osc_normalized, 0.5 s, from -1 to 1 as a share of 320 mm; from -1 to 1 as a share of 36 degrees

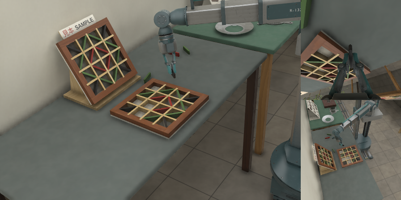R 418 -567 76, 15 23 -96, -79 61 3, 7. Camera 1592 309 910, -63 -54 -56, -61 79 -9

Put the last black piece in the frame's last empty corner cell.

[0.166, -0.079, -0.055, -0.003, -0.027, -0.114, 1.00]
